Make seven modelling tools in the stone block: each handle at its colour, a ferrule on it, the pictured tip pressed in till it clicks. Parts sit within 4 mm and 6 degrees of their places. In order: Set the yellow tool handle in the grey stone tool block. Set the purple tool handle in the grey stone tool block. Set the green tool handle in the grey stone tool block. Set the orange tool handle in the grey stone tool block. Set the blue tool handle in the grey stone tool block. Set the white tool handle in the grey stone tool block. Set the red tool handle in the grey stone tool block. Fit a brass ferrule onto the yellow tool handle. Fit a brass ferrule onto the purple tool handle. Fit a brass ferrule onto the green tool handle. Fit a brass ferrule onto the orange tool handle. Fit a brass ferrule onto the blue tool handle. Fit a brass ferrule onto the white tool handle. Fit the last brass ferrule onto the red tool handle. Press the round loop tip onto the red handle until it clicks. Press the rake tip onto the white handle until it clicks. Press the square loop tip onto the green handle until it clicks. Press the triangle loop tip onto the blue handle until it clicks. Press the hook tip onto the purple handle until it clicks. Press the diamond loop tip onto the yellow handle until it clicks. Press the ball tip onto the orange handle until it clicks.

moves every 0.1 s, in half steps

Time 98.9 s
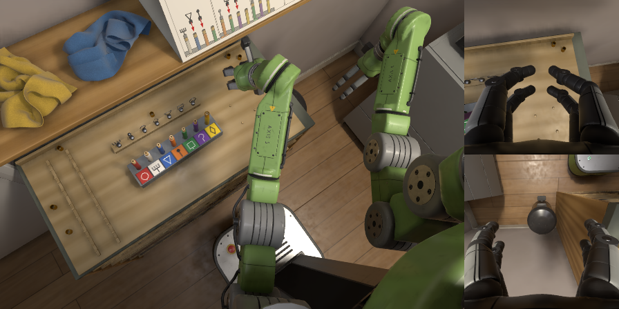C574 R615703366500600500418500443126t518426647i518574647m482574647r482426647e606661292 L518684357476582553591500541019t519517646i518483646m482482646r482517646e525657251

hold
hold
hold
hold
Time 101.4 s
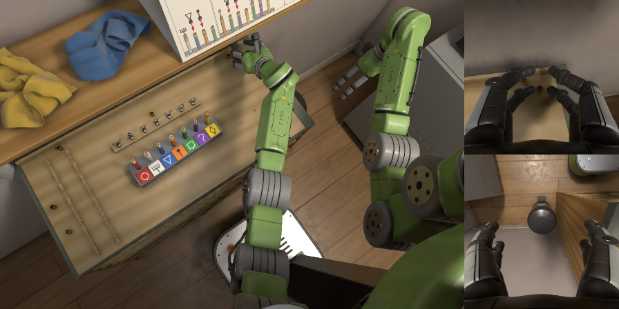C574 R615703367500600500418500443126t518426647i518574647m482574647r482426647e606661293 L523706392466557575591500541019t519517646i518483646m482482646r482517646e532663269

hold
hold
L499498497
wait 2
L496510501
L490522503
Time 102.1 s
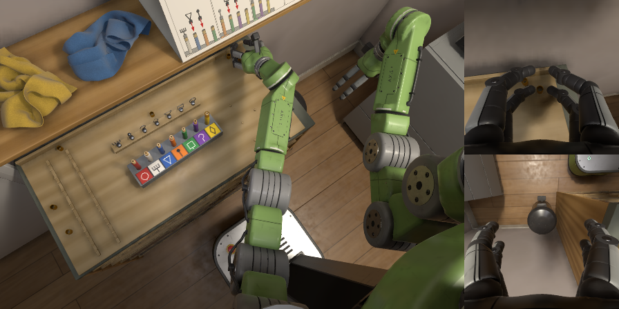C574 R615703367500600500418500443126t518426647i518574647m482574647r482426647e606661293 L523706392466557575591500541019t519517646i518483646m482482646r482517646e531663269

L492526506
L494524506
L497514503
hold
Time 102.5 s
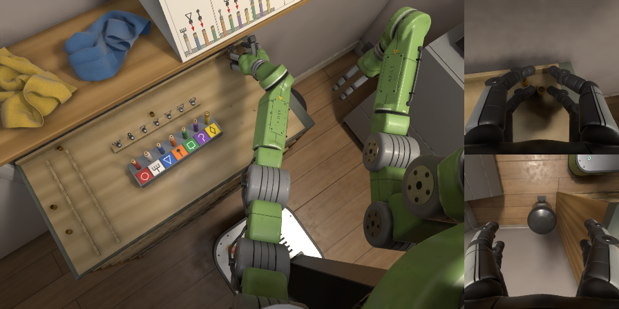C574 R615703367500600500418500443126t518426647i518574647m482574647r482426647e606661293 L522712394466557575591500541019t519517646i518483646m482482646r482517646e531663272

hold
hold
Lt500496500i500504500m500505500r500496500
hold
Lt500496500i500504500m500505500r500496500
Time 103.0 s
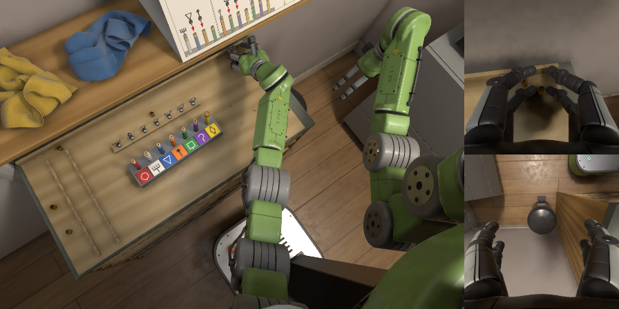C574 R615703367500600500418500443126t518426647i518574647m482574647r482426647e606661293 L522712394466557575591500541013t519515646i518485646m482485647r482515646e531663272

Lt500496500i500504500m500505500r500496500
Lt500496500i500504500m500501500r500501500
Lt500496500i500504500m500500499r500501500
Lt500496500i500505500
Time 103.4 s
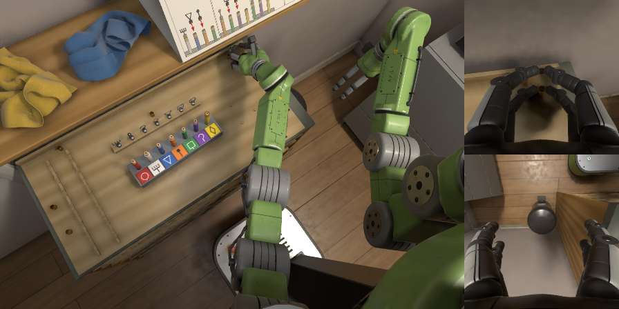C574 R615703367500600500418500443126t518426647i518574647m482574647r482426647e606661293 L522712394466557575591500541004t519510646i518489646m482487647r482515647e531663272

Lt500496500i500505500r500499500
Lt500496500i500505500
Lt500499500i500502499m500502500r500496499
Lt500496498i500507497m500508498r500491497
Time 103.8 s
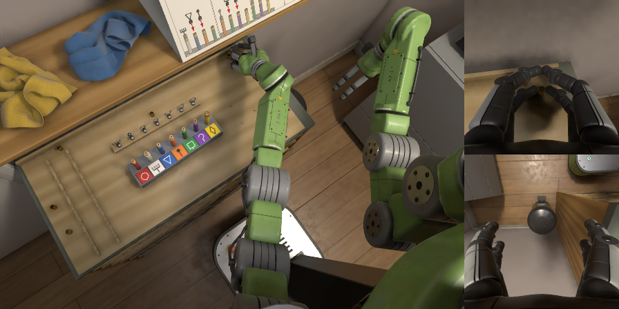C574 R615703367500600500418500443126t518426647i518574647m482574647r482426647e606661293 L522712394466557575591500541000t519507647i518493647m482486646r482514647e531663272

Lt500493496i500511494m500512496r500487495
Li500512494m500513495r500487495
Li500511494
Lr500488495
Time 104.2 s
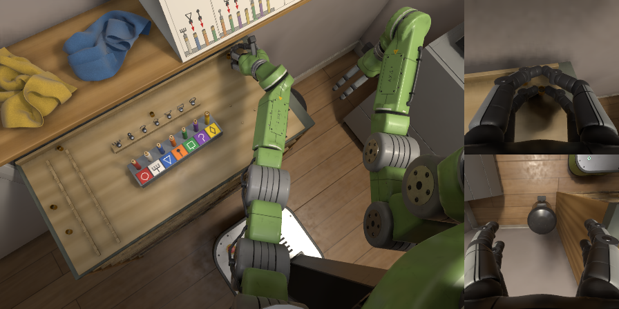C574 R615703367500600500418500443126t518426647i518574647m482574647r482426647e606661293 L522712394466557575591500541000t519506646i518495645m482488646r482513646e531663272

hold
hold
L495480490500504500500
L490460480500508500500
L478446454500518500500
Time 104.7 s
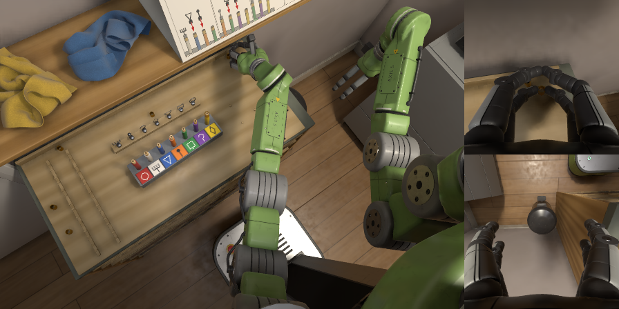C574 R615703367500600500418499443126t518426647i518574647m482574647r482426647e606661293 L521706392470557576593500537000t519506646i518495645m482488646r482513646e530664268

L465442431500528500500
L452442412500538500500i500510495
L449442402500542500500
L448446400498544499500
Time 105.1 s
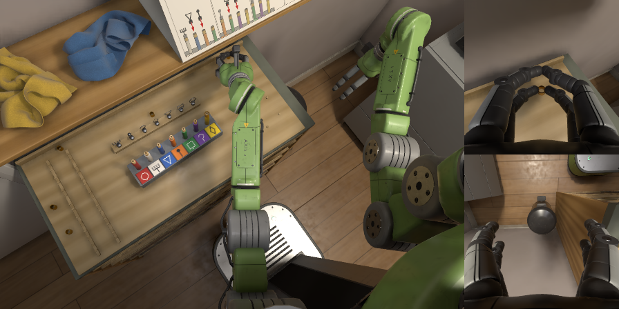C574 R615703366500600500418499443126t518426647i518574647m482574647r482426647e606661293 L511695373491558581599500511000t519506646i518495645m482488646r482513646e521670248

L448450400498546499500
L448452400500546500500
L448454398501546498500
L447456397501546498500
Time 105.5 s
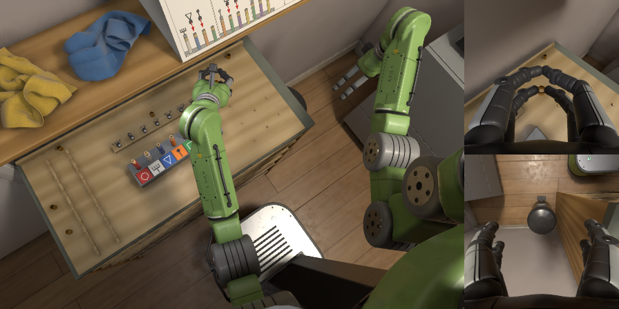C574 R615703367500600500418499443126t518426647i518574647m482574647r482426647e606661293 L501685352518557580598500478000t519506646i518495645m482488646r482513646e514670232

L447458397498548499500
Re500498500 L449464396498548499500e466496488
L452474399500544500500e467496493
L461490417500536500500e472494495
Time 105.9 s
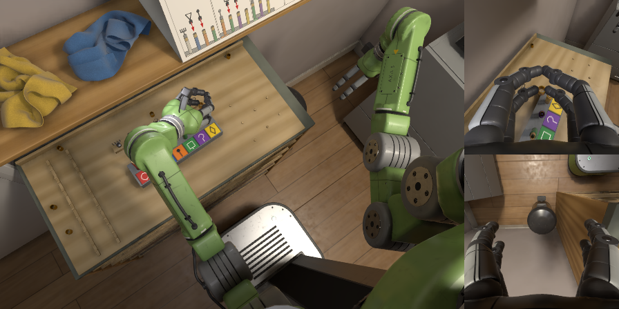C574 R615703367500600500417500443126t518426647i518574647m482574647r482426647e606660293 L492678331541557571586501449000t519506646i518495645m482488646r482513646e509669227

L472506440498526499500
L485520465498514499500
L494526485498506499500
L499518496
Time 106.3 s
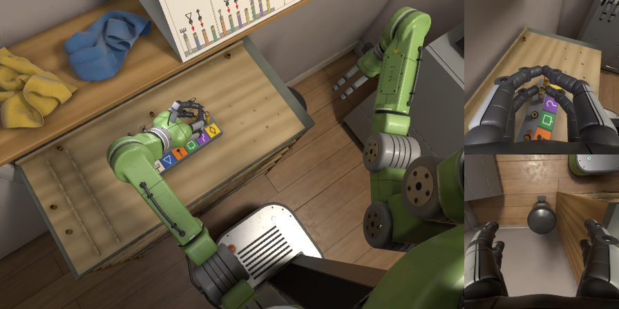C574 R615703367500600500418500443126t518426647i518574647m482574647r482426647e606660293 L489682325548557567581500442000t519506646i518495645m482488646r482513646e507669226

hold
L501500498
L501500498
hold
hold
L501500498
hold
L501500498
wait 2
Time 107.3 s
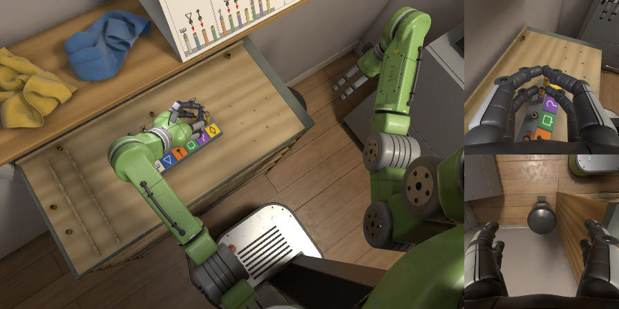C574 R615703367500600500418500443126t518426647i518574647m482574647r482426647e606660293 L489683325548558566581500442000t519506646i518495645m482488646r482513646e506669226

hold
L499502497
L497504497
L499508497
L499508496
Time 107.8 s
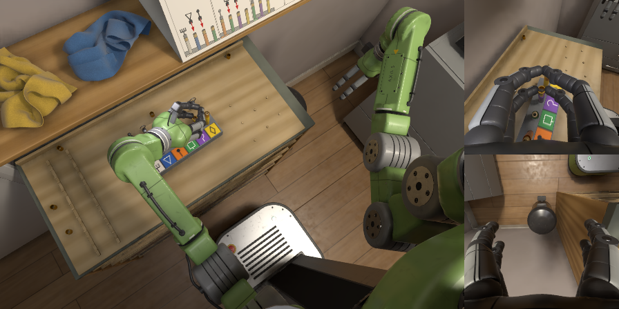C574 R615703367500600500418500443126t518426647i518574647m482574647r482426647e606660293 L489684325548558566581500442000t519506646i518495645m482488646r482513646e506669226

L501510496
L501510498
L501510498
L501510498
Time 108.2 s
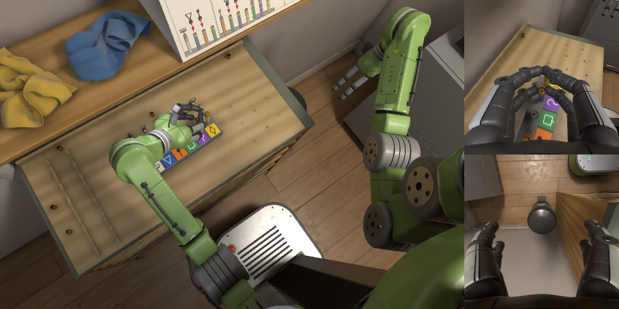C574 R615703367500600500418500443126t518426647i518574647m482574647r482426647e606660293 L489686325548558566581500442000t519506646i518495645m482488646r482513646e507670226

L501510498
L501510498
hold
hold
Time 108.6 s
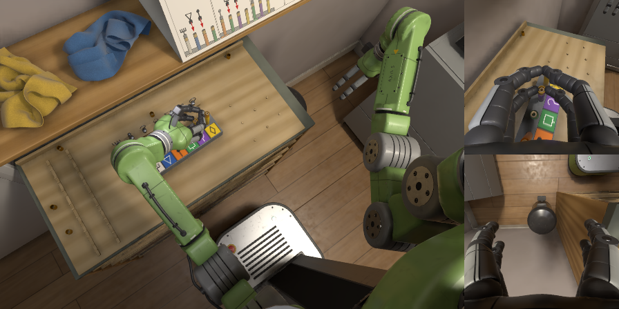C574 R615703367500600500418500443126t518426647i518574647m482574647r482426647e606660293 L489688325548558566581500442000t519506646i518495645m482488646r482513646e507671226

hold
Lt500495497i500509495m500510495r500489495
Lt500501498i500501498m500504497r500495497
Lt500508501i500492501m500497500r500502500
Lt500511502i500488502m500495501r500505501
Lt500509502m500495502r500505501
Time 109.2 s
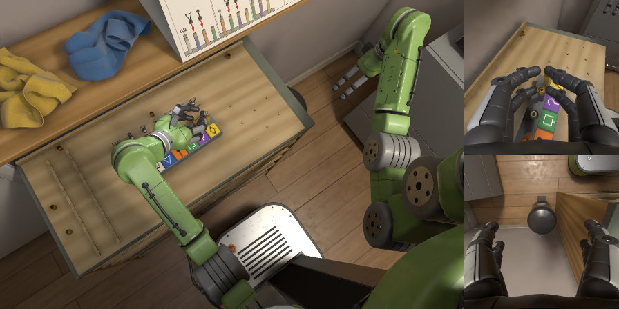C574 R615703367500600500418500443126t518426647i518574647m482574647r482426647e606660293 L489688325548558566581500442008t519513646i518489646m482486646r482514646e507671226

Lm500496501
Lm500498500
Li500499500
L498494495
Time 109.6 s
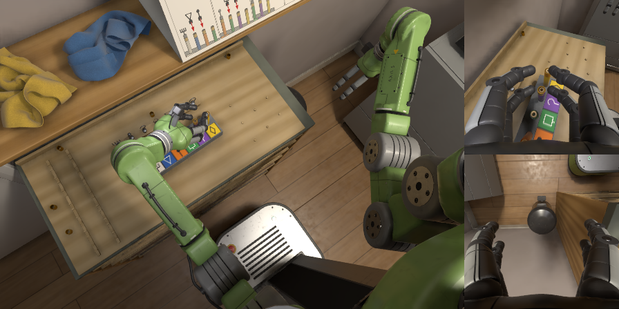C574 R615703367500600500418500443126t518426647i518574647m482574647r482426647e606660293 L489688325548558566581500442019t519518647i518483647m482482647r482518647e507671226

L491482490500498500500
L481474494498492499500
L469476504494484498500
L459488515492474497500
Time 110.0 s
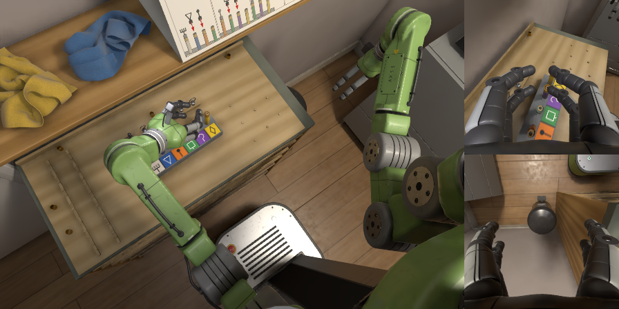C574 R615703367500600500418500443126t518426647i518574647m482574647r482426647e606660293 L484684325543559568586498449019t519518647i518483647m482482647r482518647e506669226

L452500528491468497500
L447514537491462497500
L443524544489454496500r500499500
L439534547486450497500
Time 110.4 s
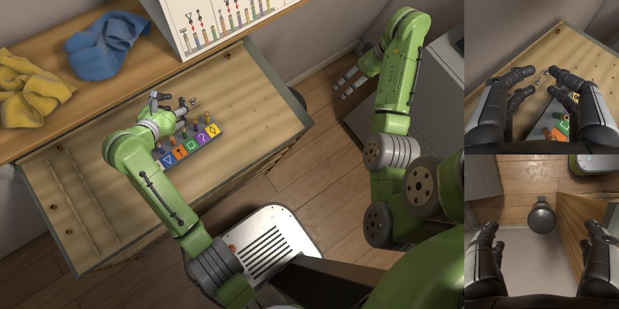C574 R615703367500600500418500443126t518426647i518574647m482574647r482426647e606660293 L472688334524564573597491476019t519518647i518483647m482482647r482518647e504669230

L439540547486448497500
L441546543484448499500
L445548538481450500500
L451548532477452499500
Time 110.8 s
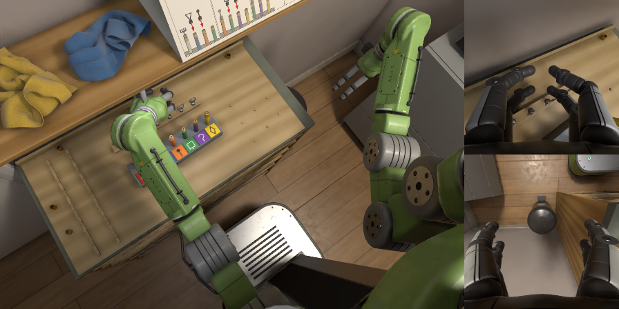C574 R615703367500600500418500443126t518426647i518574647m482574647r482426647e606660293 L459698343500573568599488512019t519518647i518483647m482482647r482517647e502668237

L458550524473454499500
L466542514468456500500
L475534504466462499500
L482524498469466498500
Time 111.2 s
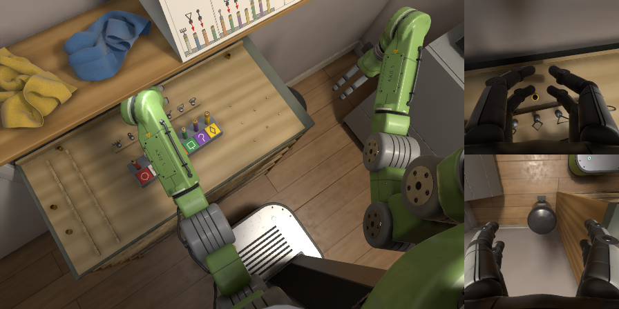C574 R615703367500600500418500443126t518426647i518574647m482574647r482426647e606660293 L452707345485587547590493542019t519518647i518483647m482482647r482517647e499663247

L485514495469472498500
L490504492473478497500
L497500490482484498500
L501500490490490499500
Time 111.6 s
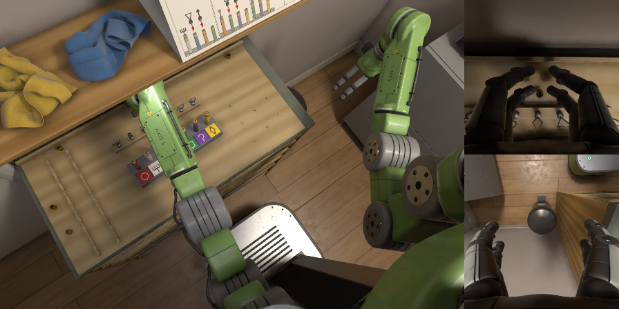C574 R615703367500600500418500443126t518426647i518574647m482574647r482426647e606660293 L450709344481594530583499556019t519518647i518483647m482482647r482517647e497656256

hold
L499498496498500499500
hold
hold
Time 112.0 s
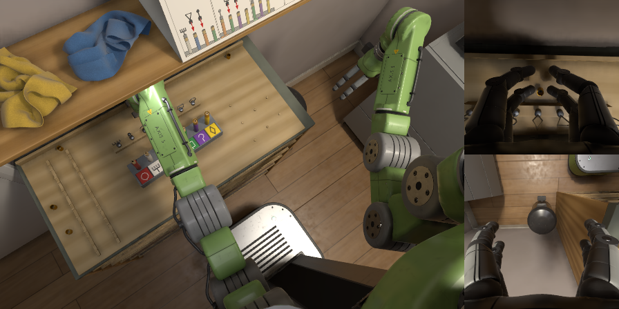C574 R615703367500600500418500443126t518426647i518574647m482574647r482426647e606660293 L450709343481594528583500556019t519518647i518483647m482482647r482517647e497655257

L501506492
L503514486
L505520485
L506518487
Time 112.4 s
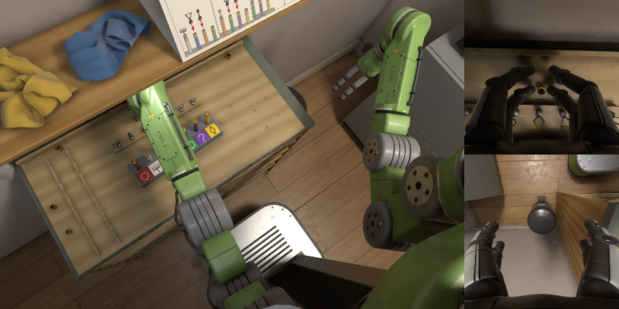C574 R615703367500600500418500443126t518426647i518574647m482574647r482426647e606660293 L451712341481594528583500556019t519518647i518483647m482482647r482517647e497657255

L505512491
hold
hold
hold
Lt500494500i500505500m500505500r500494500
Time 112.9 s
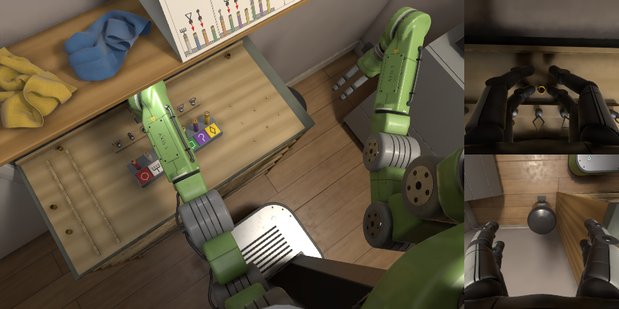C574 R615703367500600500418500443126t518426647i518574647m482574647r482426647e606660293 L451713341481594528583500556019t519518647i518483647m482482647r482517647e498658254

hold
Lt500494500i500505500m500505500r500494500
Lt500494500i500506500m500502500
Lt500494500i500506500m500500499r500499500
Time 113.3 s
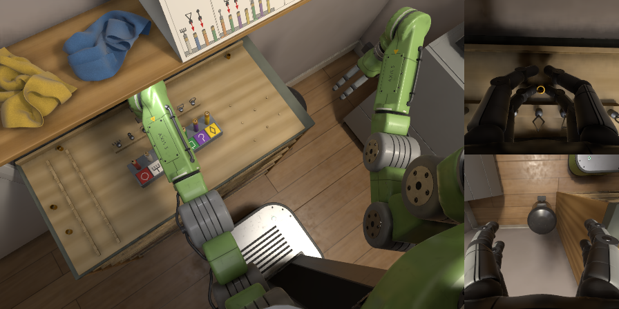C574 R615703367500600500418500443126t518426647i518574647m482574647r482426647e606660293 L451713341481594528583500556004t519509647i518489647m482485647r482513648e498658254

Lt500494500i500506500r500499499
Li500506500
Lt500497498i500505497m500507498r500492497
Lt500494496i500509495m500512496r500487495
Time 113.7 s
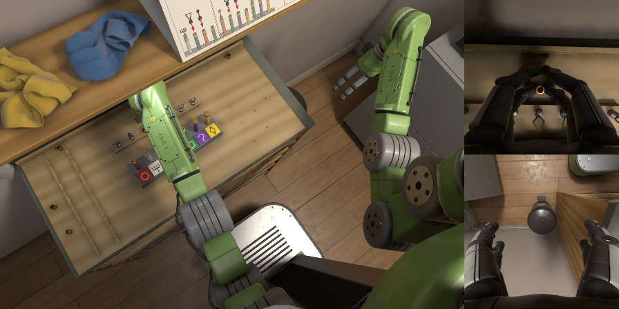C574 R615703367500600500418500443126t518426647i518574647m482574647r482426647e606660293 L451713341481594528583500556000t519506647i518493647m482485646r482511647e498658254

Lt500491495i500512493m500515495r500484494
hold
Lr500486494
hold
L501492498503500503500
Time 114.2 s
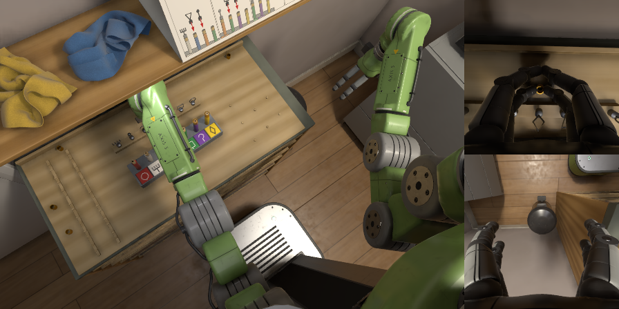C574 R615703367500600500418500443126t518426647i518574647m482574647r482426647e606660293 L451713341481594528583500556000t519505646i518494646m482486647r482510647e498658254

L503482499508502507500
L511468499519506513500
L520456498530512519500
L534438488533520522500
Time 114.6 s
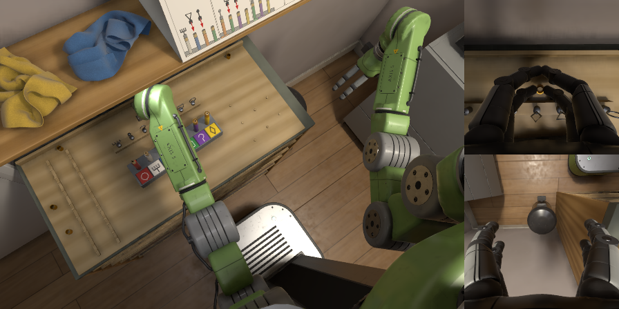C574 R615703367500600500418500443126t518426647i518574647m482574647r482426647e606660293 L453707342475588541585500553000t519505646i518494646m482486647r482510647e503662247

L551420473528526522500e544532422
L563412458513530513500e535514436
L569418446491534501500
L571426442475536492500
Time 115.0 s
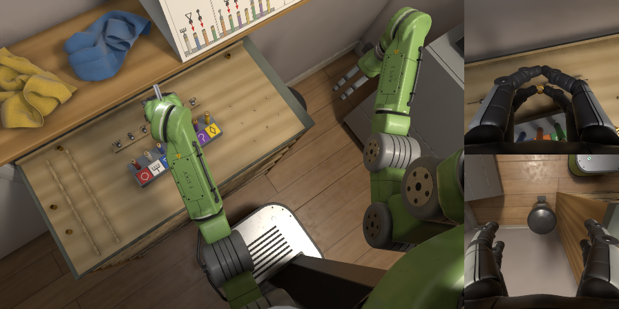C574 R615703366500600500418500443126t518426647i518574647m482574647r482426647e606660293 L465690334477581554594504534000t519505646i518494646m482486647r482510647e510665234

L571438440465538486500
L561456447465534486500
L544478458470526488500
L529502472479516493500
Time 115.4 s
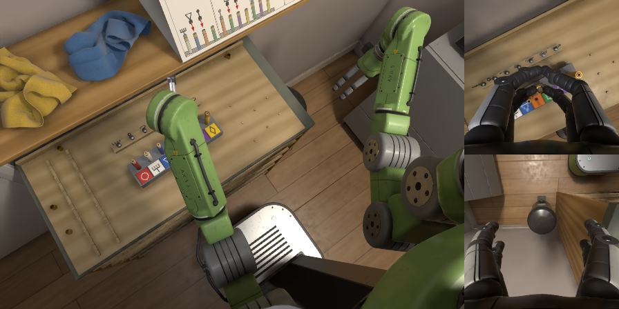C574 R615703367500600500418500443126t518426647i518574647m482574647r482426647e606660293 L478681323494592539599501511000t519505646i518494646m482486647r482510647e510658235

L513520486489508496500
L504520493
L499510497
L499502497
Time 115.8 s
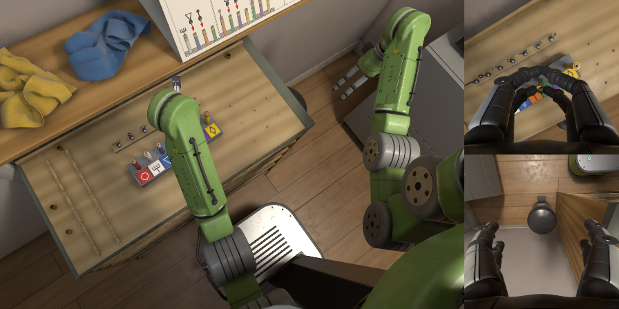C574 R615703367500600500418500443126t518426647i518574647m482574647r482426647e606660293 L480684321497594534600500508000t519505646i518494646m482486647r482510647e510658235

hold
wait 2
L501502496
L503504497e500508500
L503506497
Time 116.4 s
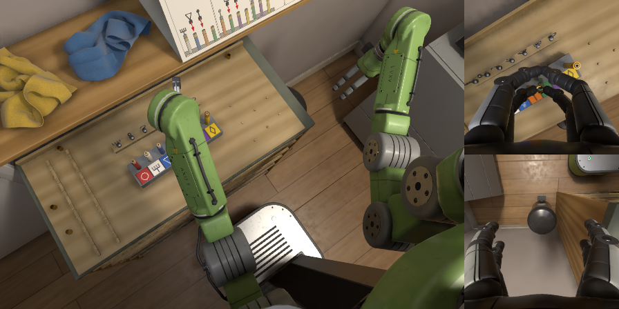C574 R615703367500600500418500443126t518426647i518574647m482574647r482426647e606660293 L480685321497594534600500507000t519505646i518494646m482486647r482510647e510659235

L501508498
L499510497
L499510496
L499510496
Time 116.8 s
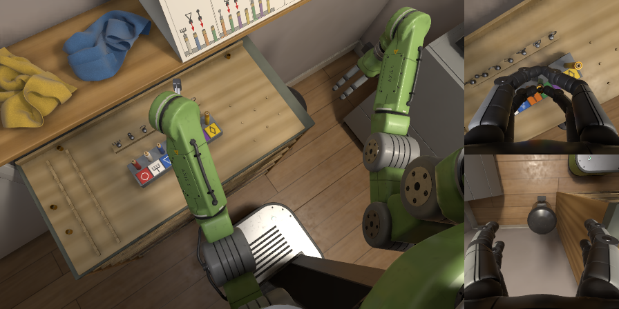C574 R615703367500600500418500443126t518426647i518574647m482574647r482426647e606660293 L480687321497594534600500507000t519505646i518494646m482486647r482510647e510660235

L501510498
L501510498
L499510497
L499506497
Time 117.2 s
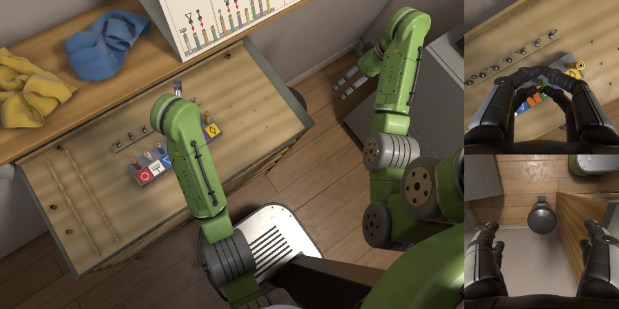C574 R615703367500600500418500443126t518426647i518574647m482574647r482426647e606660293 L481690321497594534600500507000t519505646i518494646m482486647r482510647e510662235

hold
hold
Lt500494497i500509495m500513495r500488495
Lt500501498i500501498m500506497r500496497
Lt500510500i500492500m500499499r500504499
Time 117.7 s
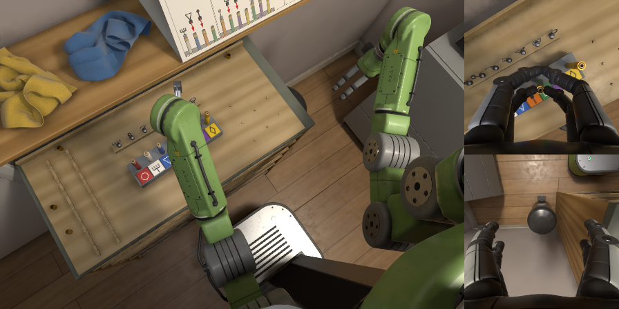C574 R615703367500600500418500443126t518426647i518574647m482574647r482426647e606660293 L480690321497594534600500507000t519507645i518493645m482486646r482511646e510662235

Lt500512501i500489501m500497500r500507500
Lm500496501r500507501
hold
Lm500499500r500502500
hold
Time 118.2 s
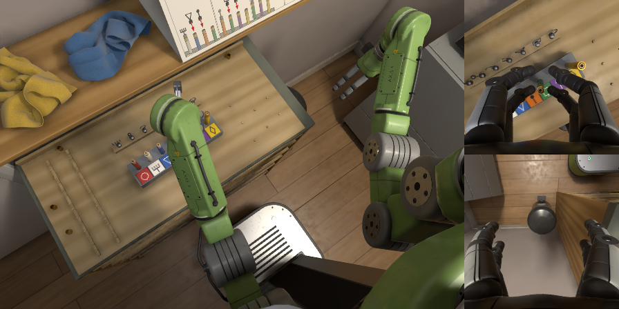C574 R615703367500600500418500443126t518426647i518574647m482574647r482426647e606660293 L480690321497594534600500507018t519517647i518483646m482482647r482518647e510662235

L501492496r500499500
L502478494
L511470510506496502500
L526470541511488504500
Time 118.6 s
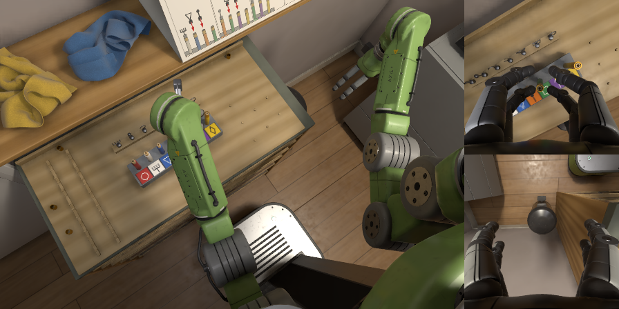C574 R615703367500600500418500443126t518426647i518574647m482574647r482426647e606660293 L481686322496593536600501509019t519518647i518482646m482483646r482517647e510660235

L539482571515482505500
L549498591519480506500
L555514599523478508500
L557524598525478508500
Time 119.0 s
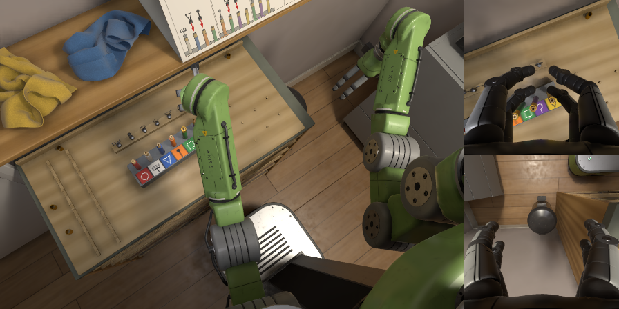C574 R615703367500600500418500443126t518426647i518574647m482574647r482426647e606660293 L491685340487588545597503523019t519518647i518482646m482483646r482517647e514662243

L557530598523478508500
L555532597521478507500
L553534599521478507500
L550534600519480506500
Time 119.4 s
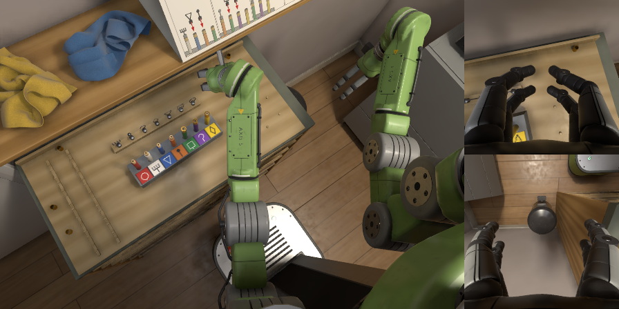C574 R615703367500600500418500443126t518426647i518574647m482574647r482426647e606660293 L502692362474580553592504539019t519518647i518482646m482483646r482517647e520663254

L546534600518480504500
L543536602518480504500
L537540595516484503500
L529538582514488503500
